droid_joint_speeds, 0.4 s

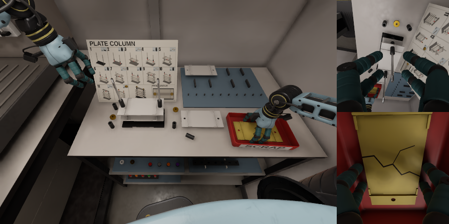R joints 85 98 -110 112 -99 67 33, 336 -467 18, 0 -1 -100, -95 30 0, 98, tips 18 -57 131, 19 57 131, -19 57 132, -19 -57 132. L joints 106 38 -95 75 -67 89 37, 552 162 271, 0 -25 -97, 100 -2 0, 32, tips 18 24 131, 19 -24 131, -19 -24 131, -19 24 131. Torso joints 763. Base. Camera 125 -19 575, 58 -14 -80, -24 -97 0

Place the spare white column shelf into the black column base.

[0.00, 0.00, 0.00, 0.01, 0.00, 0.00, 0.01, 0.11, 0.000, 0.000, 0.000, 0.000, 0.000, 0.000, 0.000, 0.000, 0.000, 0.000, 0.002, 0.000, 0.00, 0.00, 0.00, 0.00, 0.00, 0.00, 0.00, 0.71, 0.000, 0.000, 0.000, 0.000, 0.000, 0.000, 0.000, 0.000, 0.000, 0.000, 0.000, 0.000, 0.000, 0.000, 0.000, 0.000]
